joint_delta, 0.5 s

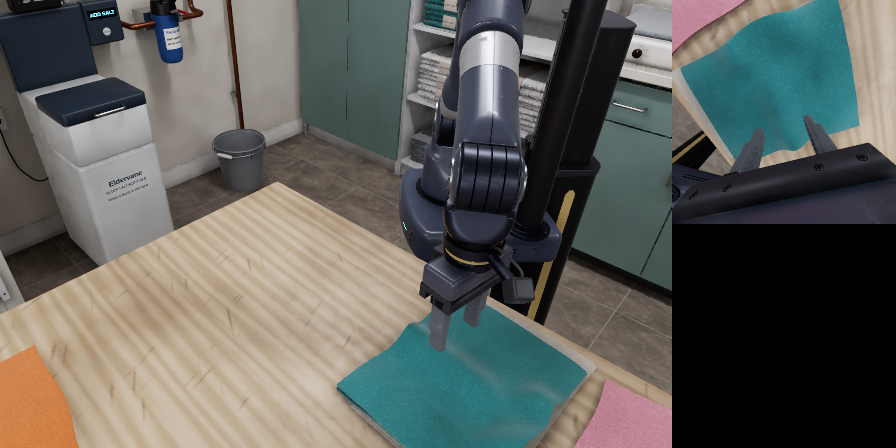R joints -77 43 64 0 73 -50, 181 527 89, 0 1 -100, 79 61 1, 57. Torso joints 495. Camera 350 989 584, -2 -82 -58, -100 2 1

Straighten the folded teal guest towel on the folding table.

R519514563499427434503
